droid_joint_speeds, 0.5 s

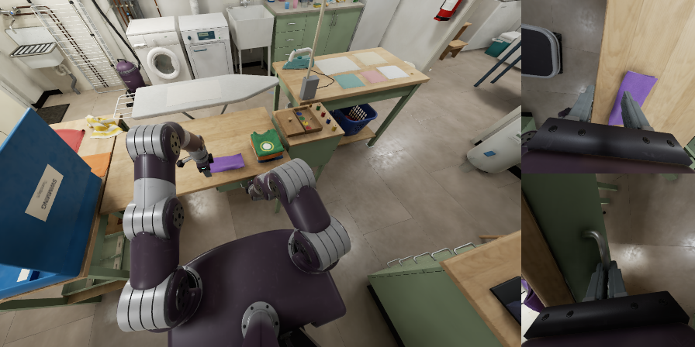R joints -12 64 74 27 -162 27 83, 533 -120 712, 67 0 -75, -75 0 -67, 10. L joints -12 63 -12 93 -4 29 -75, 558 87 931, 14 0 -99, 99 -1 14, 50. Torso joints 778. Base. Camera 10 -21 1642, 53 -16 -83, -29 -96 0

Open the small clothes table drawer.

[-0.02, -0.10, 0.14, 0.05, -0.03, 0.10, 0.05, 0.95, 0.00, -0.01, 0.00, 0.01, 0.00, -0.01, 0.00, 0.47, 0.000, 0.000, 0.000, 0.000]
